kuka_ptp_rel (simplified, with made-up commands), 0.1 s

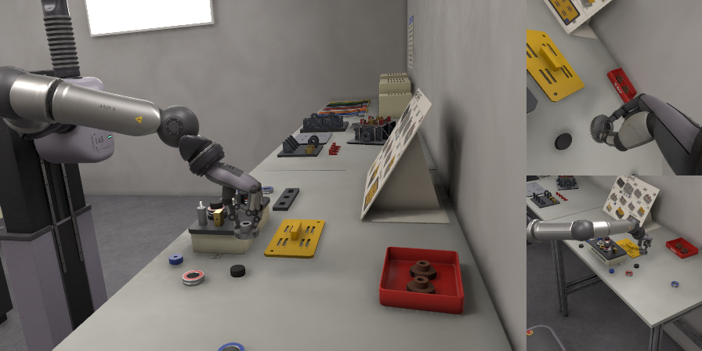R joints 115 56 48 78 -80 -37 13, 615 -315 109, 1 -1 -100, 99 11 0, 8, tips 13 24 104, 13 53 105, 6 37 53, -9 35 47. Torso joints 779. Base. Camera 856 -994 380, -28 93 -25, 96 27 -8

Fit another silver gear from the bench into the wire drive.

PTP_REL {A1 0.53, A2 0.37, A3 0.66, A4 2.15, A5 1.23, A6 -0.33, A7 -2.97}
GRIP(0.0)
